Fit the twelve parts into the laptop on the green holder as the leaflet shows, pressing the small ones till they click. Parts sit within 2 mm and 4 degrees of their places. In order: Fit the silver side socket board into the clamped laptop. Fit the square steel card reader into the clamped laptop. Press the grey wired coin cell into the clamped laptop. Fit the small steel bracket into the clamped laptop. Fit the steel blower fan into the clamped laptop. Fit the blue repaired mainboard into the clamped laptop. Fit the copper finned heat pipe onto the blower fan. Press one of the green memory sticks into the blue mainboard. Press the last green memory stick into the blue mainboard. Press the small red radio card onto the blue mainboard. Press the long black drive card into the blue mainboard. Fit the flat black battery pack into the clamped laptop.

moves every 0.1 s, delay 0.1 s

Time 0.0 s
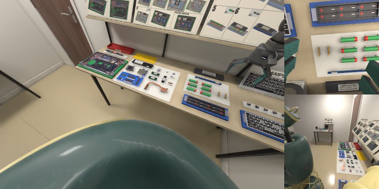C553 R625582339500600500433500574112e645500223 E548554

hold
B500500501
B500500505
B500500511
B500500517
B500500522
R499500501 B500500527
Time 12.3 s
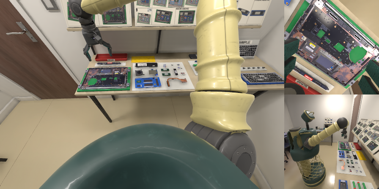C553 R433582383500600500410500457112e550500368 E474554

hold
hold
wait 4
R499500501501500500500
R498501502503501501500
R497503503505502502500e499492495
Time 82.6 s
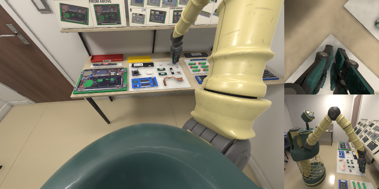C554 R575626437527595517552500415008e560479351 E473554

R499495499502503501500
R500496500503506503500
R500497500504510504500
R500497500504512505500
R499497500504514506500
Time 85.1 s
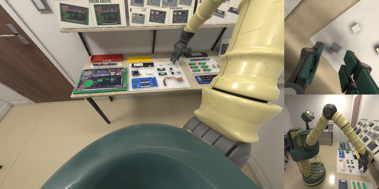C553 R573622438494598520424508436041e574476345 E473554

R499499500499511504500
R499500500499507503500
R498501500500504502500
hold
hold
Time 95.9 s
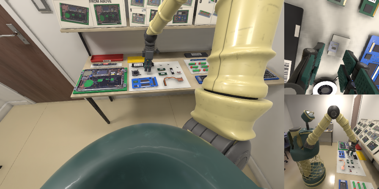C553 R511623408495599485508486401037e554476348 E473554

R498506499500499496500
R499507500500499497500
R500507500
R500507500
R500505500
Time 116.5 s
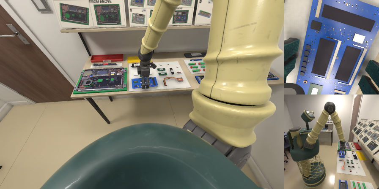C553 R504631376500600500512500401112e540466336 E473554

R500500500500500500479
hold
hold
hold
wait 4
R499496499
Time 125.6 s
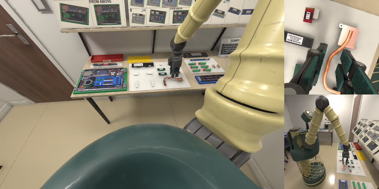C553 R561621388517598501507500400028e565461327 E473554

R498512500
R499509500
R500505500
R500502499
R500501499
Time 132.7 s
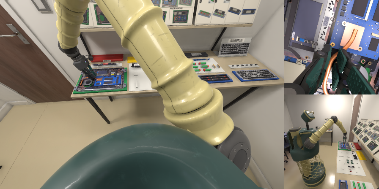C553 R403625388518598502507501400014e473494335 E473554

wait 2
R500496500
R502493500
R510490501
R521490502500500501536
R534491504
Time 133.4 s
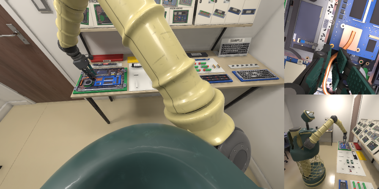C553 R405622388518598502507501400014e475492335 E473554

R545493504499500501500
R551494504499500502500
R553495503500500502500
R553496503500500502500
R553497504
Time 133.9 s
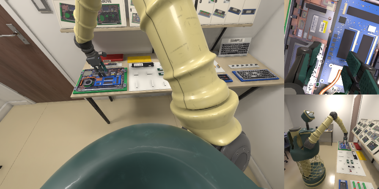C553 R428619390514599502507501400050e492481336 E473554

R553498505499500501500
R553498505499500502500
R554498505
R554499505500500501500
R553500505500500502500
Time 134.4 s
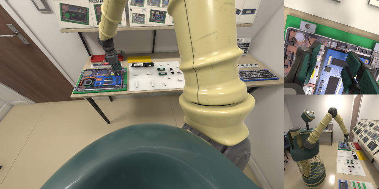C553 R458618392511599501507500400050e513472338 E473554

R553501505499500502500
R552500506
R550499506500500501500
R551499505500500502500
R553501505
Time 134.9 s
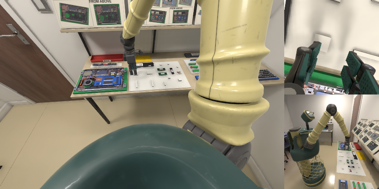C554 R483618395507600500507500400050e535468339 E473554

R554502505500500501500e546500500
R553503504500499501500e547501499
R553503504500499502500e545502497
R553504503499500502500
R551504504
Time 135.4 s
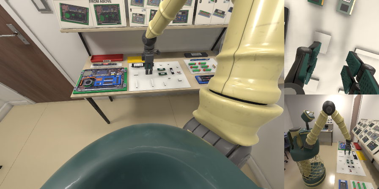C553 R515619398503600500508500400050e561468339 E473554

R549504505500500501500
R541504504
R533505503500500500500
R521506502500500500500
R511505502
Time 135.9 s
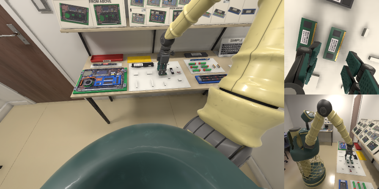C553 R539622400500600499508499400050e581471336 E473554

R505503501
hold
hold
hold
hold
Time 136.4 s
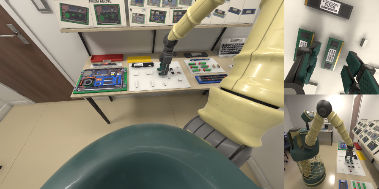C553 R542623400500600499508499400050e583472337 E473554

hold
R499499499
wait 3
R499505501
R499510501
R500510500
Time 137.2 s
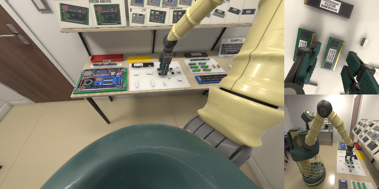C553 R542625401500600499508499400050e582472337 E473554

R500507499
R500504499
hold
R500501500
hold
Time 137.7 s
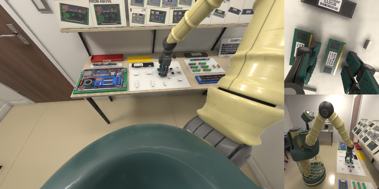C553 R542628400500600499508499400050e581474339 E473554

hold
hold
R500500500500500500471
hold
hold
R499499499
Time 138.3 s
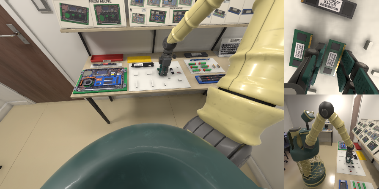C553 R542628400500600499508499400029e581474340 E473554

hold
hold
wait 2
R500496500
R499491499
R493487497
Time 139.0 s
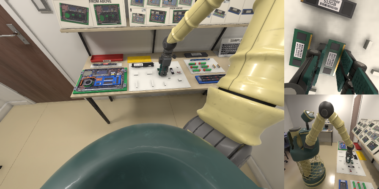C554 R542627400500600499508499400029e581474339 E473554

R484485495
R471486493
R461487491
R454490489499500500500
R451492489
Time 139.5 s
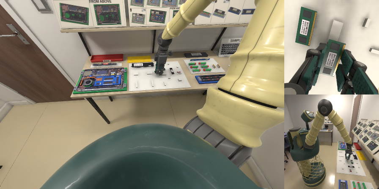C553 R531620397500600500508500400029e574469336 E473554

R450494489
R450495488e471497502
R451496486
R452496487
R451497488
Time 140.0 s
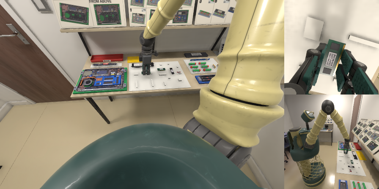C553 R504617391501600499508499400029e556466336 E473554

R450498489
R450500489499500501500
R449501488
R449501488
R449501487
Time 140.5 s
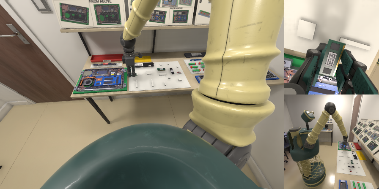C553 R477617385500600498508498400029e537466337 E473554

R449501488500500500500
R450502488
R450504488
R452504488
R460506490499500501500
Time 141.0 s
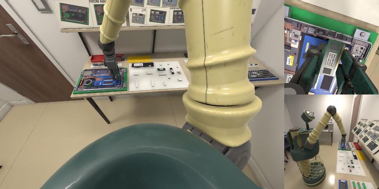C553 R450618378501600498508498400029e516470335 E473554

R469506493
R481507496
R490506497
R495504498
hold
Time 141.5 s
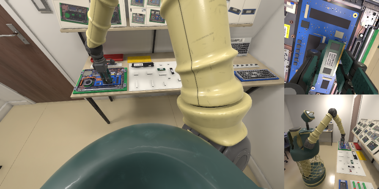C553 R436621374500600497508497400029e505474336 E473554

hold
hold
hold
R500503500
R500506500
R501506500
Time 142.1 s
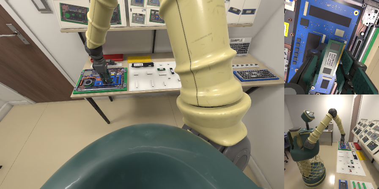C553 R435622374500600497508497400029e504474336 E473554

R501504500
R500503500
R500502500
R500501500
hold
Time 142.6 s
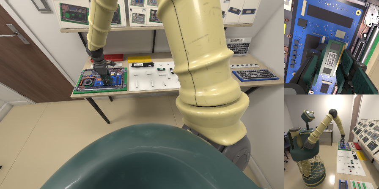C553 R435625374500600497508497400029e503476337 E473554

hold
R500500500500500500515
R500500500500500500507
hold
hold
R500498500
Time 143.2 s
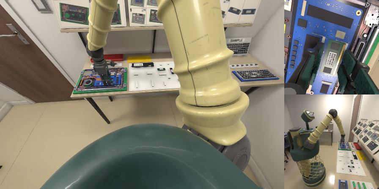C553 R435625374500600497508497400037e503476337 E473554

R500496500
R500495500
hold
hold
hold
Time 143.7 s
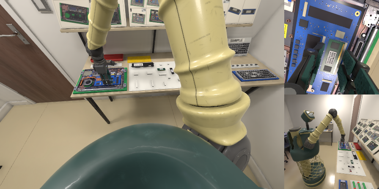C553 R435623374500600497508497400037e504475337 E473554

R499501500502500500471
R499501500503500500464
hold
R500500500501500500500
R501500500
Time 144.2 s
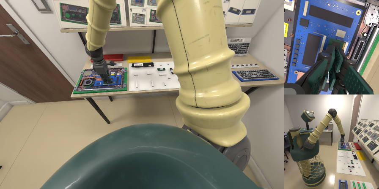C553 R435624375500600500508500400000e502474335 E473554

hold
R500502500
R500504500
R500505500
R500503500
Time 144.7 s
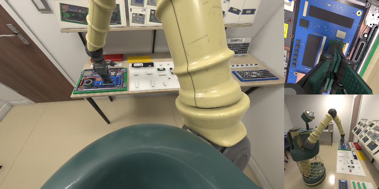C553 R435625374500600500508500400000e501475335 E473554

hold
hold
hold
R500497500
R501494501
R508491503
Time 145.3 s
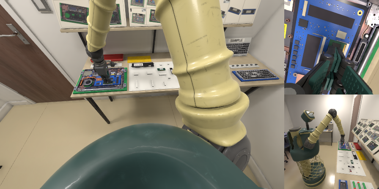C553 R435625375500600500508500400000e501475335 E473554

R518489507500500500540
R529489511500500500540
R538490513500500500540
R544493516500500500536
R547495518
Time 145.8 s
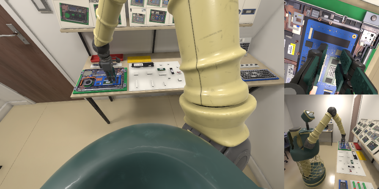C553 R447620379500600500508500400037e512471335 E473554

R549496519
R549497519
R549498519
R549499518
R549500517
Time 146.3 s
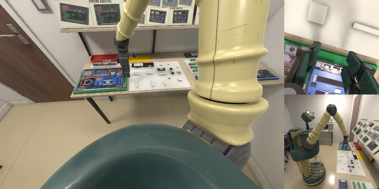C553 R473618389499600500508500400050e533468339 E473554

R549500517
R550499518
R550499519
R549500519
R547502518
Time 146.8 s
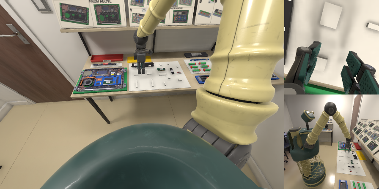C553 R500618399499600500508500400050e554469341 E473554

R547503519
R547503520e533508503
R548503519e533509502
R546504517e530509501
R538505514e523508501
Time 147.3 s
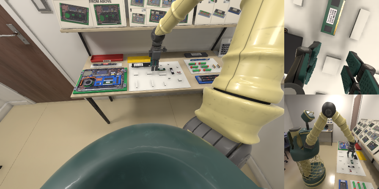C553 R526619409499600500508500400050e573473342 E473554

R529505511e516507502
R519505507e509505502
R511505504e504504503
R504503502e500502502
Re498500501
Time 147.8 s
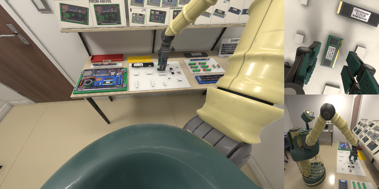C553 R541622414500600500508500400050e582477343 E473554

hold
hold
R500506500
R500511500
R500511500
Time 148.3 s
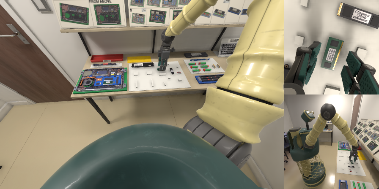C553 R541624415500600500508500400050e582478344 E473554

R499507500
R499504499
R499502500
R500501500
hold
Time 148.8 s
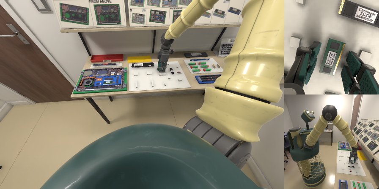C553 R541628415500600500508500400050e581479346 E473554

hold
hold
R500500500500501500471
hold
hold
R499499499
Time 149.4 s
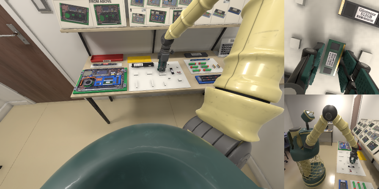C553 R541628415500600500507500400030e581479346 E473554

hold
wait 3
R500496500
R499492500
R492488498
R482486496
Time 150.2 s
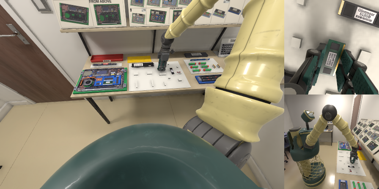C553 R541626415500600500507500400030e581479345 E473554

R471485492
R462486489e479490496
R456489486e474492498
R452492486e470493500
R450494486499499500500
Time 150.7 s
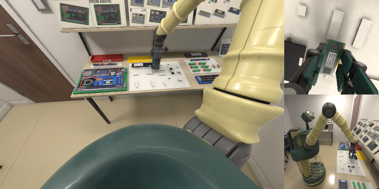C553 R525619410501600500507500400030e571473343 E473554

R450495486
R450496486
R450496486
R449497485
R448498485
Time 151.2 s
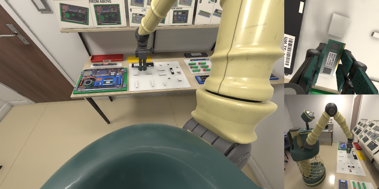C553 R498617403501600500508499400030e552470343 E473554

R449498486
R450499486
R450500485
R450501485499500501500
R450502485
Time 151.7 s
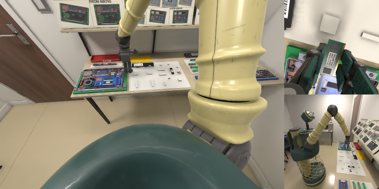C553 R470616395501600499508499400030e531470341 E473554

R450503486
R452504486
R454506487
R462507489
R470507491
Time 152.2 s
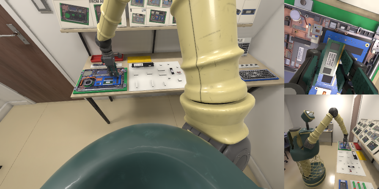C553 R444618387501600499508498400030e512474340 E473554

R481506495
R489505496
R495504498
hold
hold
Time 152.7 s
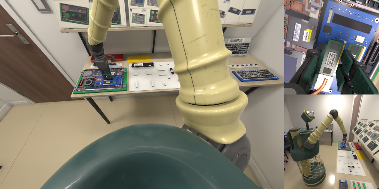C553 R434622384500600498508498400030e504477340 E473554

hold
hold
R501503500
R501507500
R501508500
R500506501
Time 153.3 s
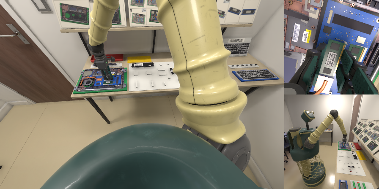C553 R434623385500600498508498400030e504478341 E473554

R500503500
hold
hold
R500500500
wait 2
R500500500500500500515
